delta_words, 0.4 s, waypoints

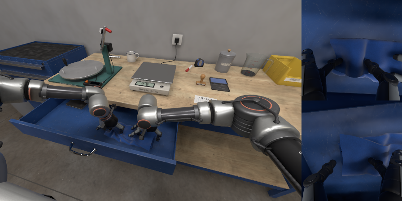R -12 572 367, 0 100 0, -97 0 26, 81, tips 0 -50 145, 23 100 131, 0 49 146, -23 102 129. L -208 573 417, 5 98 20, 97 0 -26, 54, tips 0 42 145, 23 -96 135, 0 -30 145, -23 -98 133. Base. Camera 602, 0 65 76, 100 0 0

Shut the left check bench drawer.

R right 5 up 30 tipaway 0 close 1t500500500i500503497m500499500r500500500 L left 5 up 25 ccw 1 close 17t500489499i500505504m500506500r500509506 B500499500
